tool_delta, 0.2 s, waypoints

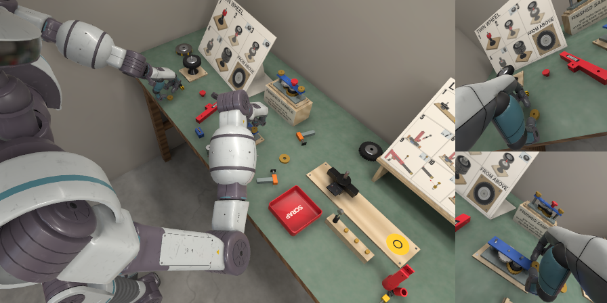R 94 943 815, 0 100 -1, 78 0 62, 7, tips 21 38 133, 26 76 137, 9 56 78. L -261 984 1049, 0 100 -1, -65 -1 -76, 14, tips 24 -34 134, 26 -82 135, 9 -55 93. Base. Camera 1855, 0 80 60, 100 0 0

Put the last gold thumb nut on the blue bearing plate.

R497500500500500501493t505520491i505480487m500500500 L501500499501500500499t500501500i500501501m500500499 B500500501
